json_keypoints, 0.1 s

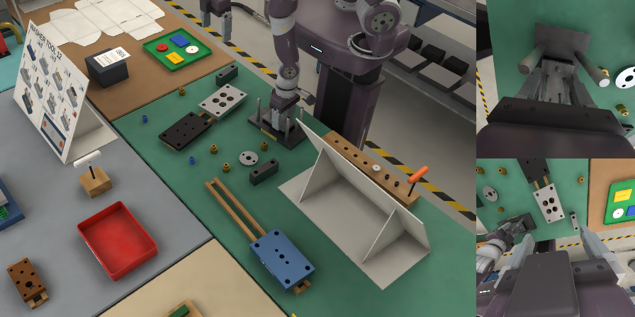R 318 -203 1152, 0 0 -100, 0 -100 0, 94. L 241 48 901, 0 0 -100, 99 10 0, 56. Base. Camera 1082 843 1974, -43 -52 -74, -78 63 0
{"right": {"points": [318.2, -202.7, 1271.9, 318.0, -145.7, 1151.9, 318.0, -259.7, 1151.9]}, "left": {"points": [240.9, 47.9, 1020.8, 278.8, 52.0, 900.8, 203.3, 44.0, 900.7]}, "base": [0.0, 0.0, 0.000]}

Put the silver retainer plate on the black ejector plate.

{"left": {"points": [240.9, 48.5, 1014.4, 274.0, 51.7, 894.5, 208.5, 44.8, 894.3]}, "base": [-0.1, 0.0, 0.000]}
